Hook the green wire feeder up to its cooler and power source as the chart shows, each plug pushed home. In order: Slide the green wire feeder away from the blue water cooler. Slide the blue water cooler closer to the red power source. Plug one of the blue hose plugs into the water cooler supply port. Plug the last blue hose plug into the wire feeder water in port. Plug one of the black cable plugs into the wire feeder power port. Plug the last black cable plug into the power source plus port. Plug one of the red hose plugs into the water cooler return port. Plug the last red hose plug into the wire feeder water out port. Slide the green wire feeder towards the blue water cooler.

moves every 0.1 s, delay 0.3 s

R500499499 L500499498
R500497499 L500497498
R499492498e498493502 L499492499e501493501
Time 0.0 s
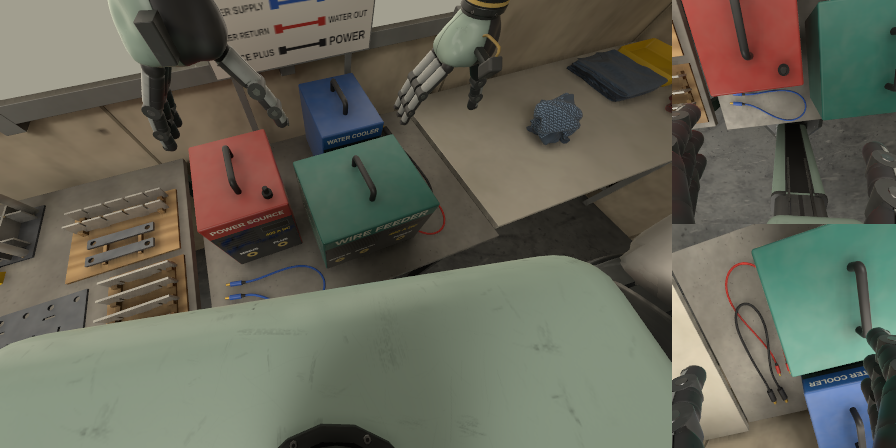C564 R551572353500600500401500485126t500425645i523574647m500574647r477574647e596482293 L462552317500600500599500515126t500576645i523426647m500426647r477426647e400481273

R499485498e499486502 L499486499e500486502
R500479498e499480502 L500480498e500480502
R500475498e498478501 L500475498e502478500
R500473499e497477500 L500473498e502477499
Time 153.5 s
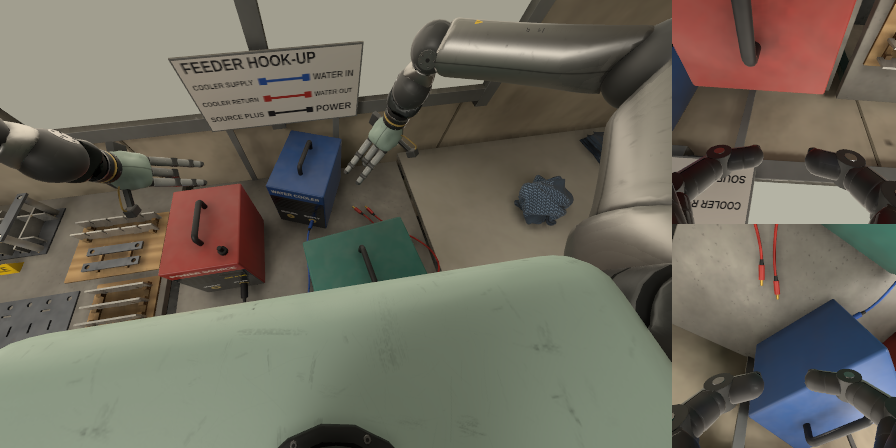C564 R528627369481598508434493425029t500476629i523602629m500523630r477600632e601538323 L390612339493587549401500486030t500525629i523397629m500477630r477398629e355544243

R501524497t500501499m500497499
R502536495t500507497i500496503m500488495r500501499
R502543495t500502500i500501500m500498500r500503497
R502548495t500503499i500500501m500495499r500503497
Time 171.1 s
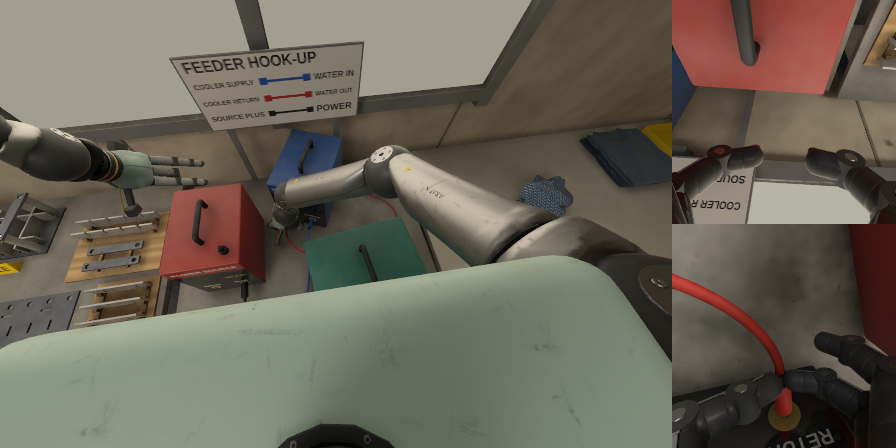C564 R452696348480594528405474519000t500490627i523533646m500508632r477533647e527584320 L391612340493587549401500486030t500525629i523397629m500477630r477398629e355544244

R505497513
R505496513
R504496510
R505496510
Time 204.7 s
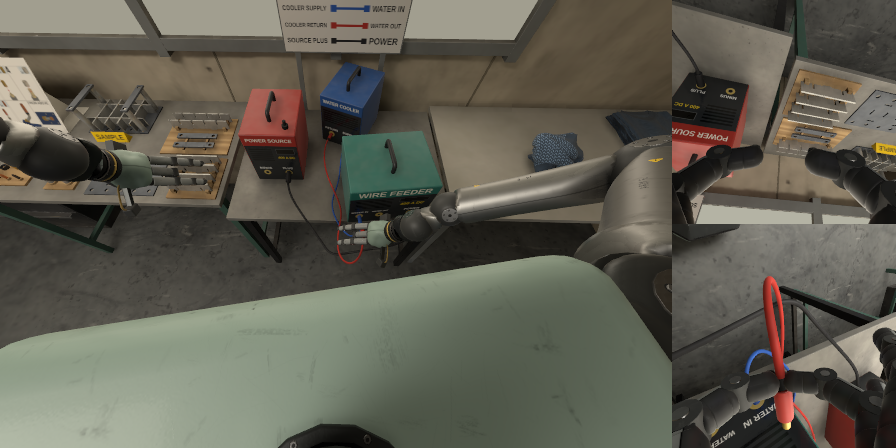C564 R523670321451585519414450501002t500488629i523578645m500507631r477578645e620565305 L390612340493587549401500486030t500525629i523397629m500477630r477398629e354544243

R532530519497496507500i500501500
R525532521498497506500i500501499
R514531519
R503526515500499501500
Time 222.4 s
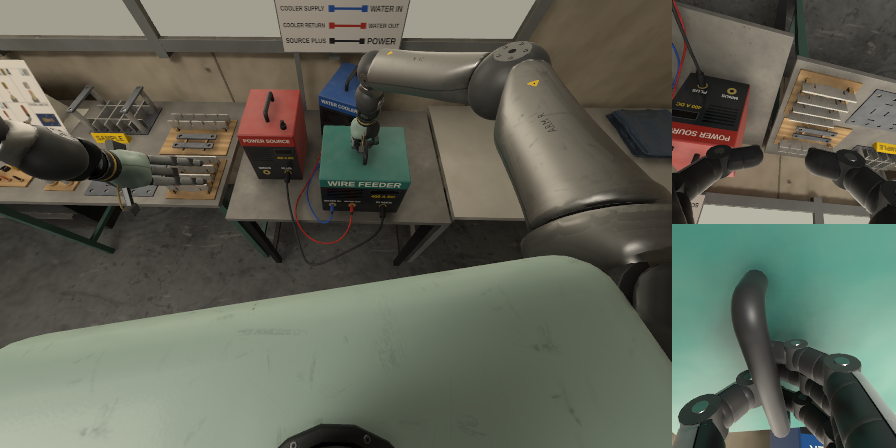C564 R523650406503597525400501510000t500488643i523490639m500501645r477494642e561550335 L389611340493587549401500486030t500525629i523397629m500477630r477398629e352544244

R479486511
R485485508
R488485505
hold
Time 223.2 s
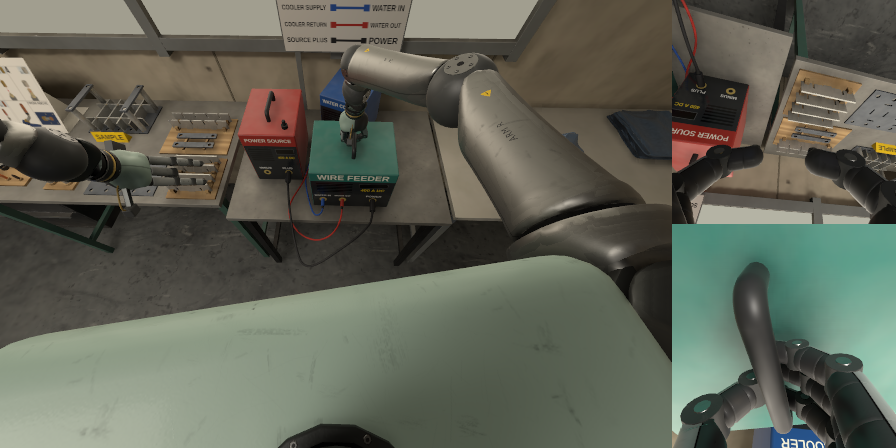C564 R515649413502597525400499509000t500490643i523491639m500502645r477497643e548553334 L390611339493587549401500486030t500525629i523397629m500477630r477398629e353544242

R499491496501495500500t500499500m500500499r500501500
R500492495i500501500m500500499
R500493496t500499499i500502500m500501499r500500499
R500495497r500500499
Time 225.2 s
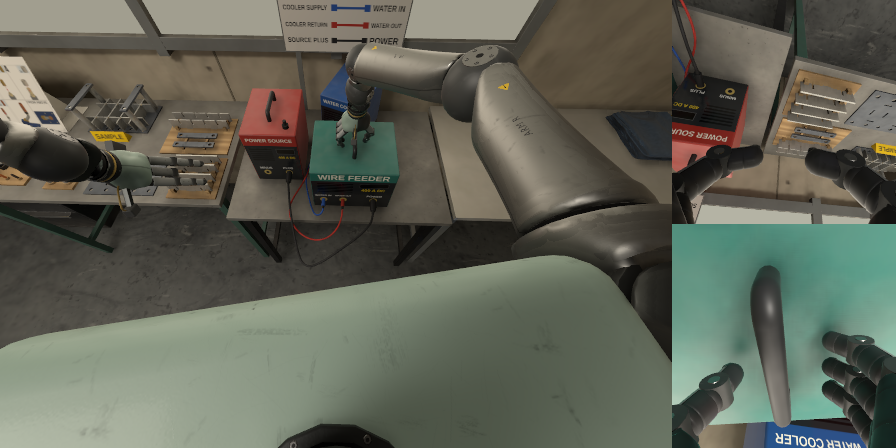C564 R516648411501596527400500503064t500457645i523539646m500539646r477539646e555551334 L390612339493587549401500486030t500525629i523397629m500477630r477398629e355544243

R502494498
R501485497
R502475497499500500500
R503467497496500500500
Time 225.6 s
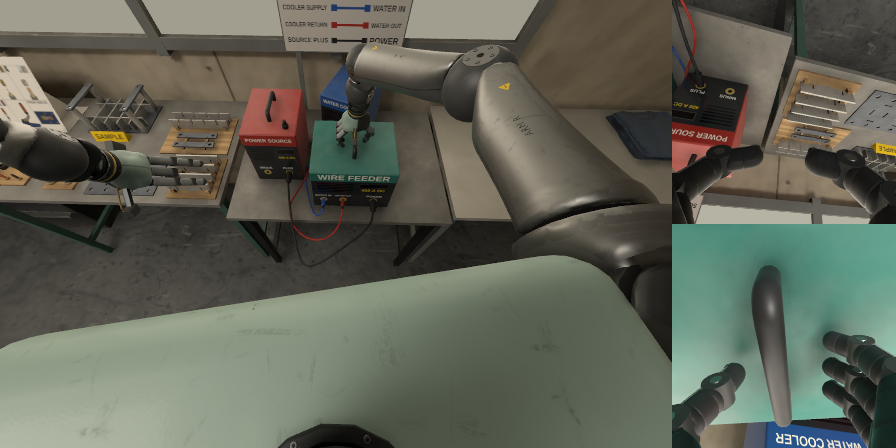C564 R517648412501596526400500503063t500459645i523539646m500539646r477540646e555551334 L390612339493587549401500486030t500525629i523397629m500477630r477398629e355544243

R503467496493500500500
R501475494491500500500
R501484494492500500500
R501488496493500500500
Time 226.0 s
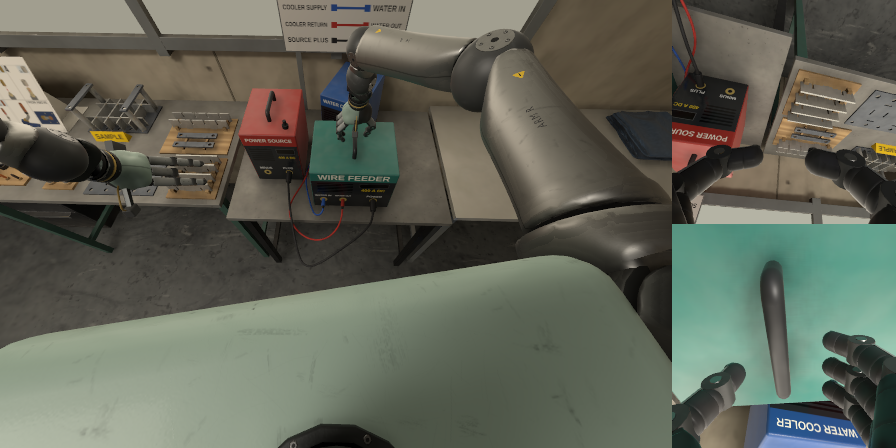C564 R517638411501597524400500503063t500459645i523539646m500539646r477540646e556546334 L390612339493587549401500486030t500525629i523397629m500477630r477398629e355544242

R502492496e476502497
Re489501498
R503499496499500500500e493500499
Re492502499
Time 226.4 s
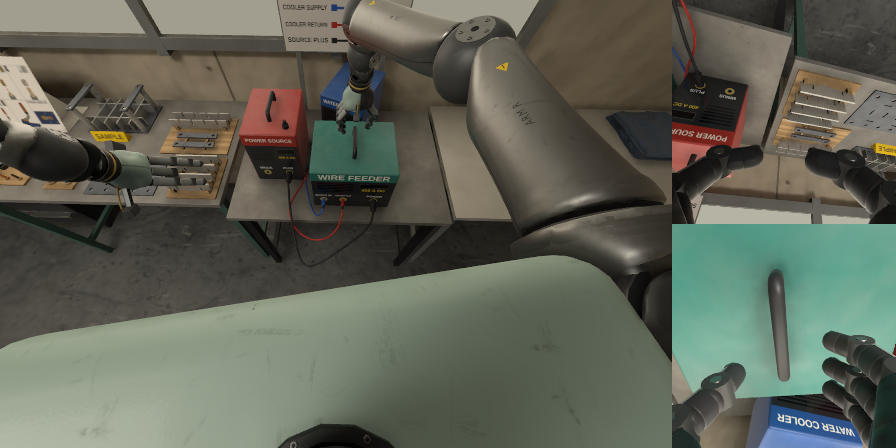C564 R517630410500599513400500503063t500459645i523539646m500539646r477540646e546543334 L390612339493587549401500486030t500525629i523397629m500477630r477398629e355544243

hold
R501498498
hold
hold
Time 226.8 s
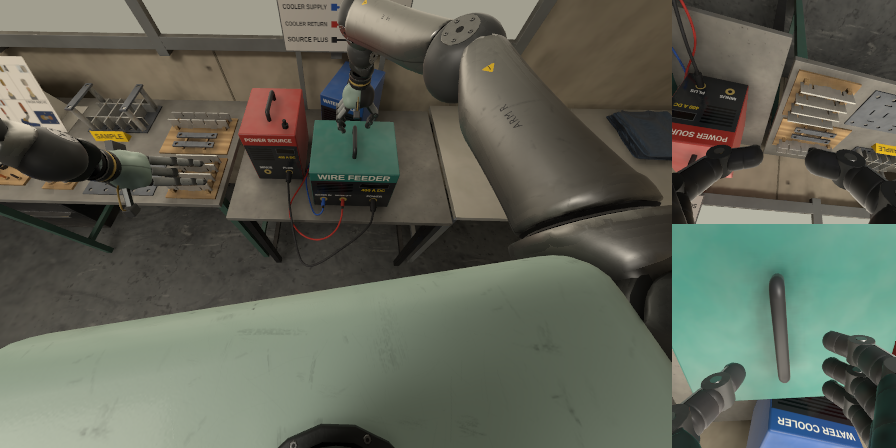C564 R517629409500599511400500503063t500459645i523539646m500539646r477540646e544542333 L390611339493587549401500486030t500525629i523397629m500477630r477398629e355544243

hold
hold
R503499496
hold
hold
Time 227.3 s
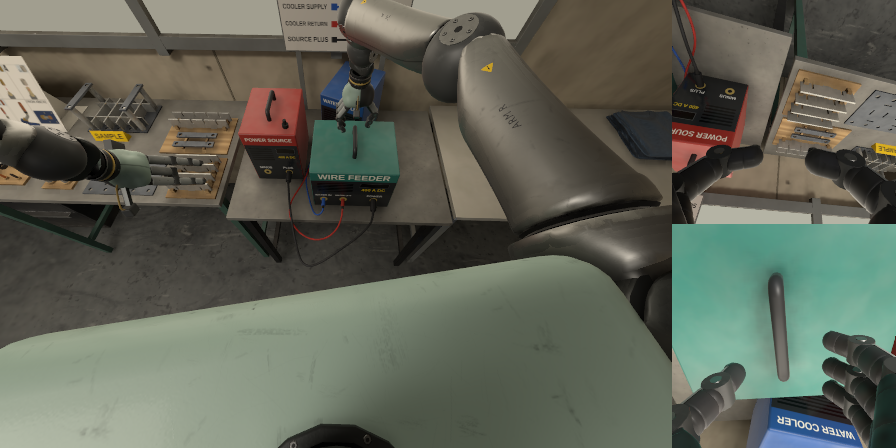C564 R517629409500599511400500503063t500459645i523539646m500539646r477540646e544542333 L390611339493587549401500486030t500525629i523397629m500477630r477398629e355544243

hold
B502500500
B509498500
B519496500
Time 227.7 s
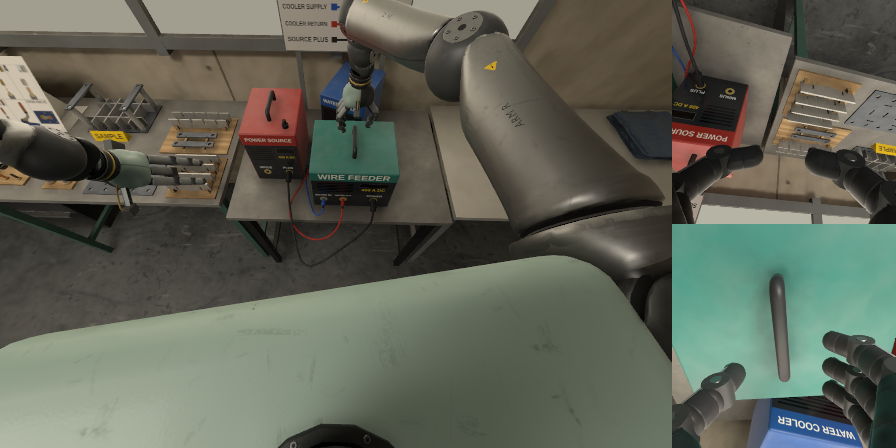C564 R517629409500599511400500503063t500459645i523539646m500539646r477540646e544542333 L390611339493587549401500486030t500525629i523397629m500477630r477398629e355544243

R502502500 B530495500
B537494500
B543493500
B546492500
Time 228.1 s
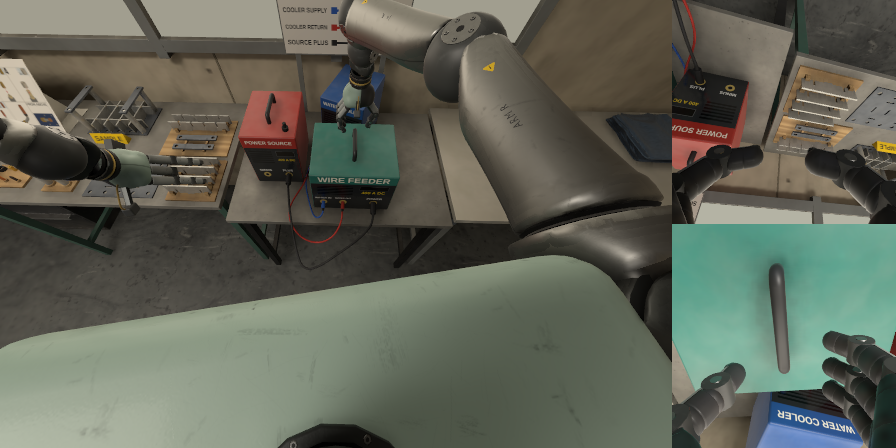C564 R517628410500599511400500503063t500459645i523539646m500539646r477540646e544542334 L390611340493587550401500486030t500525629i523397629m500477630r477398629e355544244

B547492500
B545492501
B540493501
B534494500
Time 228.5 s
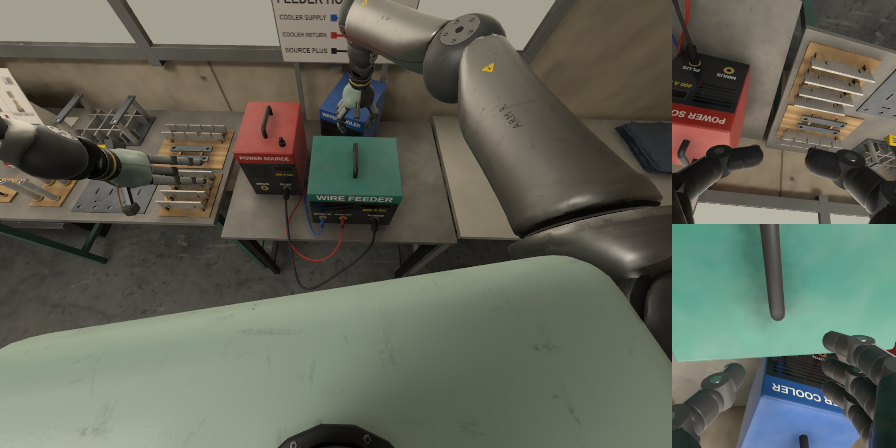C564 R517630409500599510400500503063t500459645i523539646m500539646r477540646e544542330 L390612339493587549401500486030t500525629i523397629m500477630r477398629e355544240

B526495500
B515497500
hold
hold
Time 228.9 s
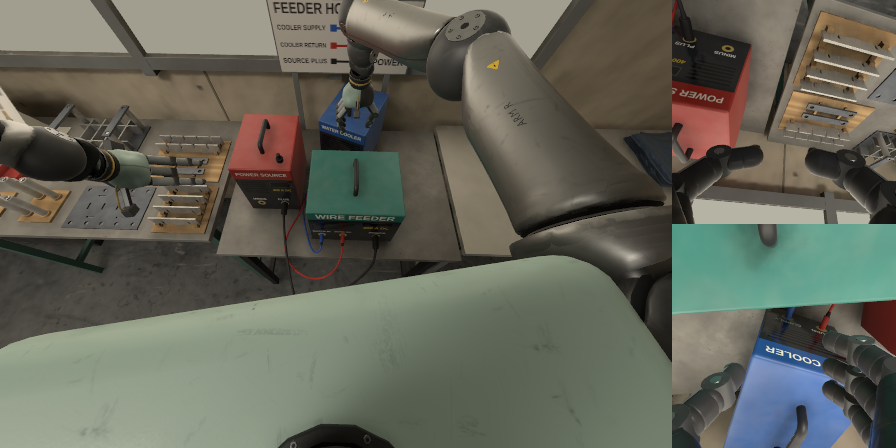C564 R517629409500599511400500503063t500459645i523539646m500539646r477540646e545541331 L390611338493587549401500486030t500525629i523397629m500477630r477398629e355544240

hold
hold
hold
R502502501500500500500
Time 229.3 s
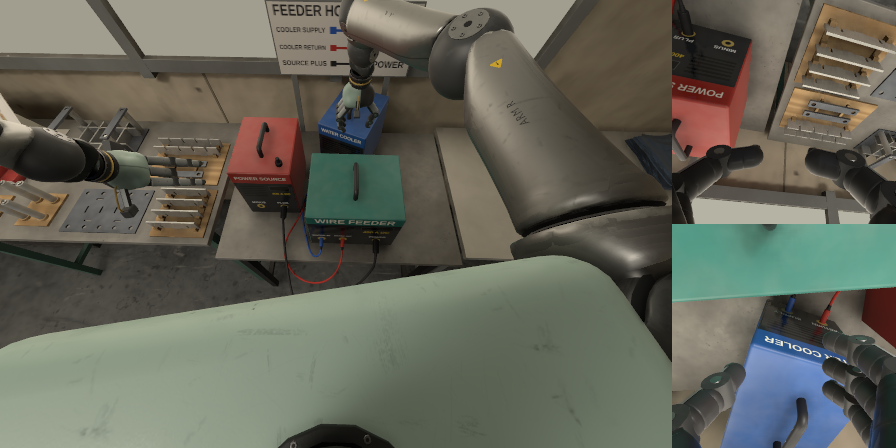C564 R517628409500599511400500503063t500459645i523539646m500539646r477540646e546541333 L390611338493587549401500486030t500525629i523397629m500477630r477398629e355544242

hold
R502498497
hold
hold
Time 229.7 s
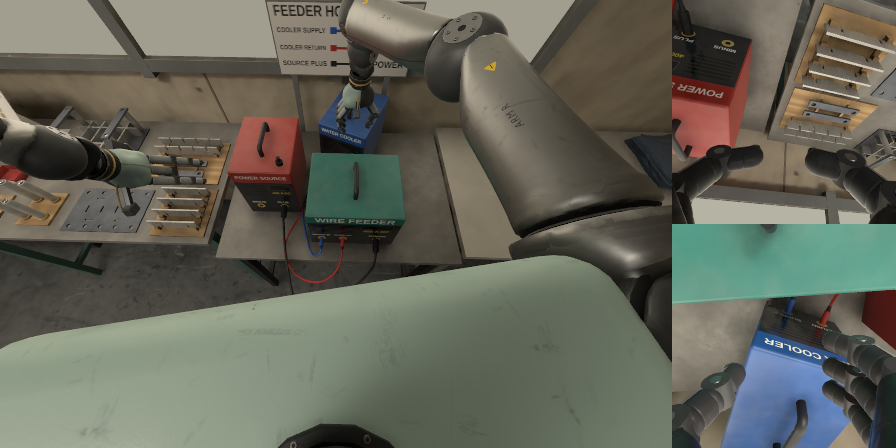C564 R517629409500599511400500503063t500459645i523539646m500539646r477540646e545542333 L390611339493587549401500486030t500525629i523397629m500477630r477398629e355544242

R506496488502499500500
R510492481504498500500
R514487476506497500500 L503499500
R515485471507497501500
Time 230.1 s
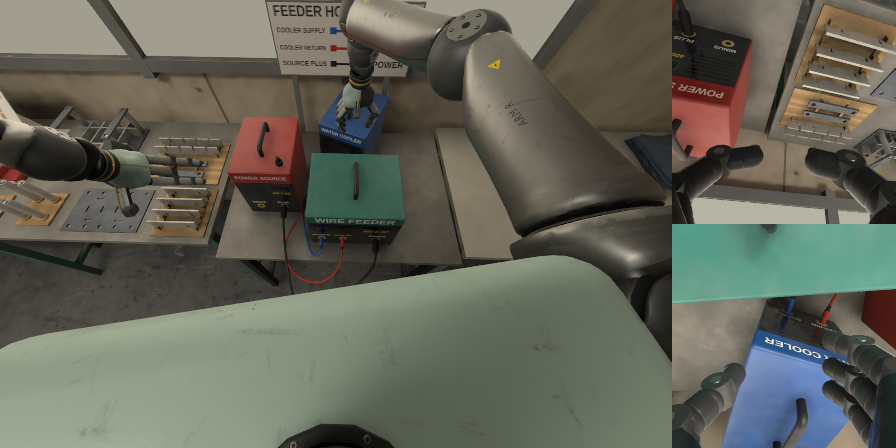C564 R517629409501599511400500502063t500459645i523539646m500539646r477540646e545541334 L390611339493587549401500486030t500525629i523397629m500477630r477398629e355544243

R514485468507496501500
R516483462508495501500
R519482456510495501500
R522480454510495501500
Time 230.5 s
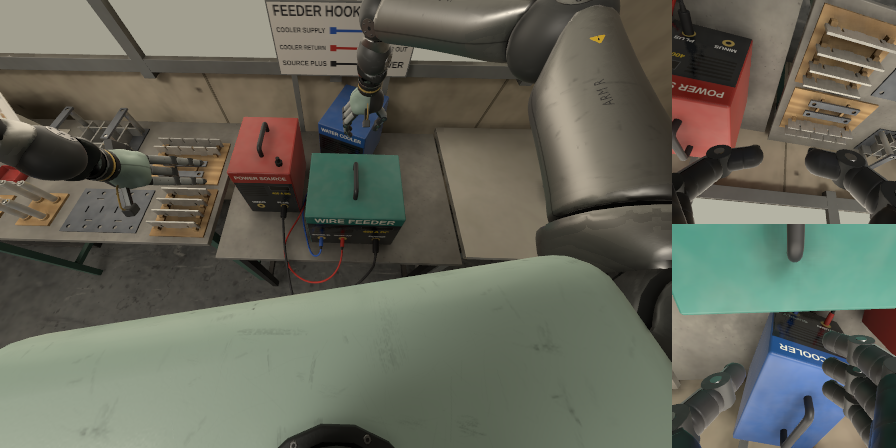C564 R523623396499597522400500497063t500459645i523539646m500539646r477540646e575533332 L390611339493587549401500486030t500525629i523397629m500477630r477398629e354544242

R523479455510495501500
R521480458509495501500
R518483464508495501500
R514487472506496501500
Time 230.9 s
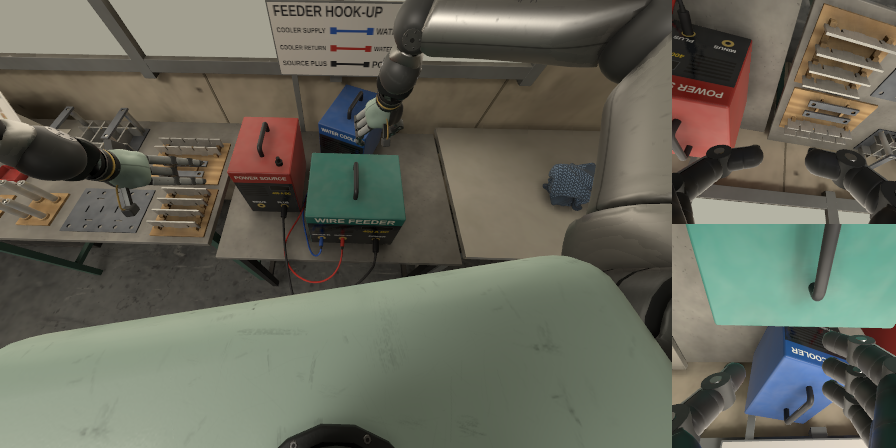C564 R530615380497593536400500491063t500459645i523539646m500539646r477540646e594531325 L390611339493587549401500486030t500525629i523397629m500477630r477398629e355544243

R511491478504498501500
R506495487502499500500
R502497495
hold
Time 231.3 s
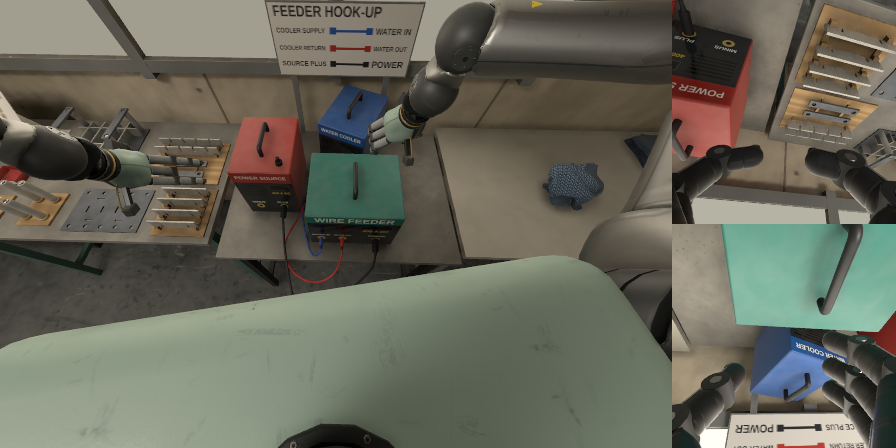C564 R537608367492588546401499485063t500459645i523539646m500539646r477540646e610530316 L390611339493587549401500486030t500525629i523397629m500477630r477398629e354544243

R500500499500500500500
hold
hold
hold
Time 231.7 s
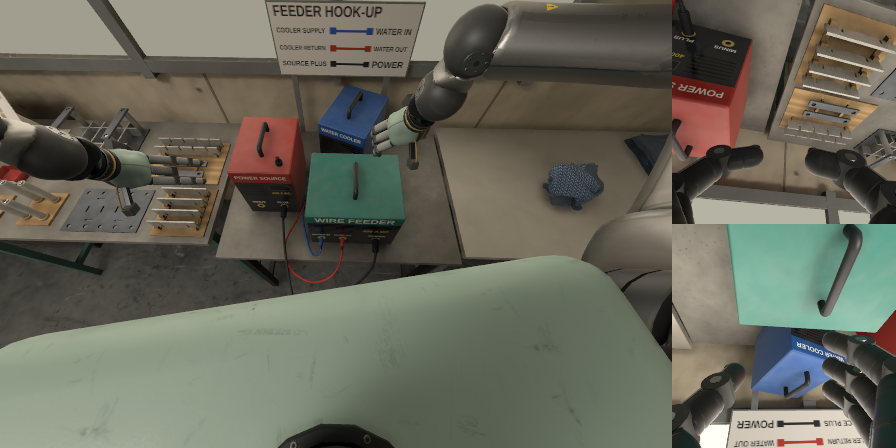C564 R538608365492588547401500484063t500459645i523539646m500539646r477540646e612529313 L390611339493587549401500486030t500525629i523397629m500477630r477398629e355544243

R501499499
hold
hold
hold
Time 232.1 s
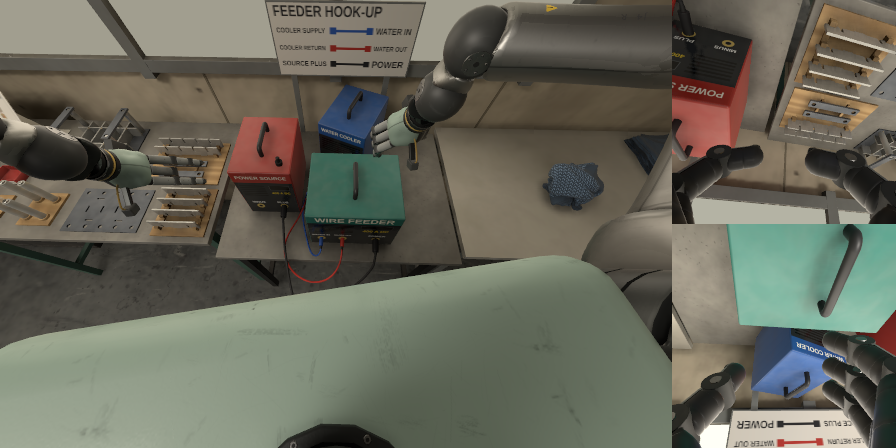C564 R538608365492588547401500484063t500459645i523539646m500539646r477540646e612530313 L390611339493587549401500486030t500525629i523397629m500477630r477398629e355544243

hold
hold
hold
hold
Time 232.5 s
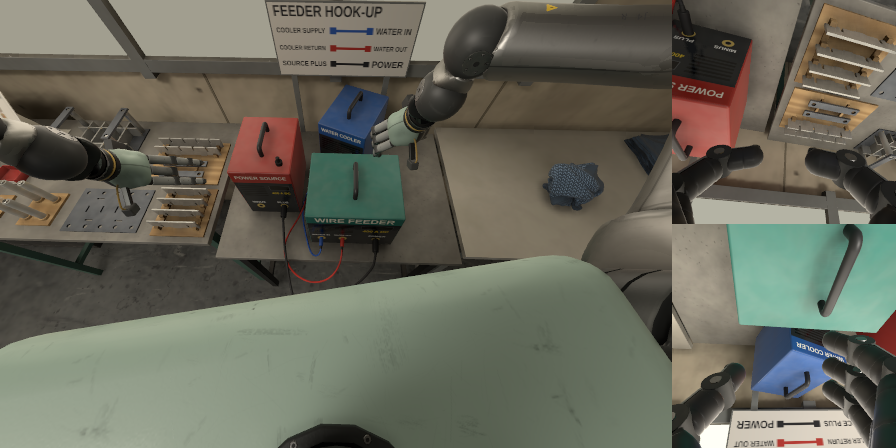C564 R538608365492588547401500484063t500459645i523539646m500539646r477540646e612529313 L390611339493587549401500486030t500525629i523397629m500477630r477398629e355544243

hold
hold
hold
hold
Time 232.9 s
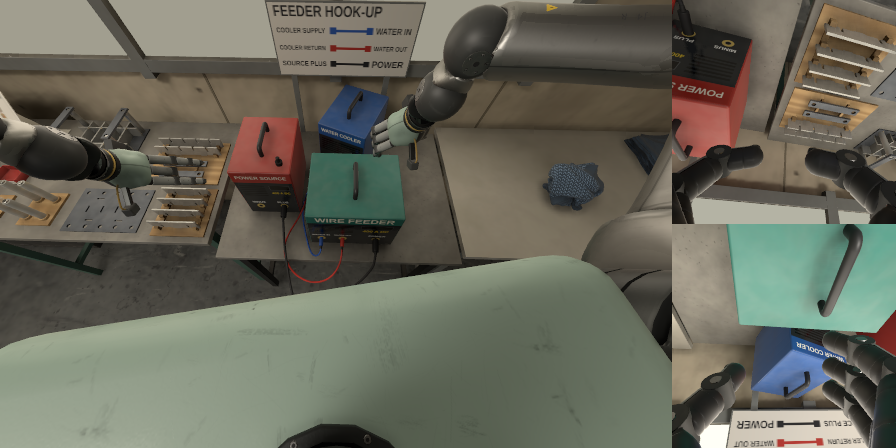C564 R538608365492588547401500484063t500459645i523539646m500539646r477540646e612529313 L390611339493587549401500486030t500525629i523397629m500477630r477398629e355544243

done
